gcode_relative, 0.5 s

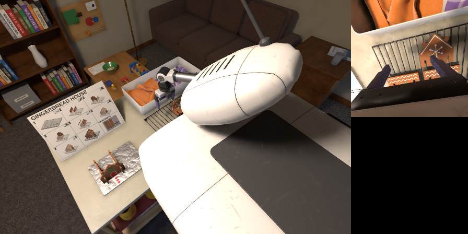R 743 -168 924, 6 1 -100, 10 -100 -1, 105. Base. Camera -4 247 1816, 53 -34 -77, -58 -81 -4

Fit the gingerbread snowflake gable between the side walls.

G91 G1 X28.8 Y-85.8 Z-49.0 A-0.6 B3.1 C0.1 S105.4
